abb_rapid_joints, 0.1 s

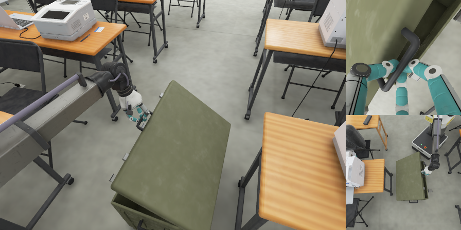R joints -34 194 197 -16 -87 -100, 784 420 713, 19 -20 -96, -68 68 -28, 1, tips 0 -16 144, 5 -1 143, -5 -1 143. Torso joints 471. Camera 691 -158 1352, 26 62 -74, 90 -43 -4
MoveAbsJ [-34.3,193.6,197.0,-15.8,-87.2,-100.1], vmax, fine, tool0;
g_MoveTo 1.1;
Set_thumb [0.0,-15.7,143.9];
Set_index [5.0,-1.1,143.0];
Set_middle [-4.6,-1.3,143.2];
Set_torso [470.5];

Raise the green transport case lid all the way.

MoveAbsJ [-34.6,192.8,196.2,-16.3,-87.1,-99.8], vmax, fine, tool0;
g_MoveTo 34.3;
Set_thumb [0.0,10.7,127.3];
Set_index [-27.5,-17.1,113.3];
Set_middle [28.4,-17.3,112.7];
Set_torso [471.4];
